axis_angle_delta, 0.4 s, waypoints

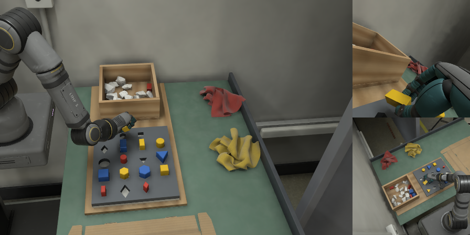R 427 -9 89, 17 46 -87, 82 42 38, 15, tips 13 19 104, 17 46 105, 4 47 105. Base. Camera 421 -851 897, 15 72 -67, 99 -16 5

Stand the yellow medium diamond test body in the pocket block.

position: -1.2 -0.9 0.7; rotation: -0.38 -0.51 0.77 19.9; gripper: 0.1; thumb: 0.1 1.4 -0.3; index: 0.0 -0.9 -0.3; middle: 0.0 -0.5 -0.2
base: 0.0 0.0 0.0
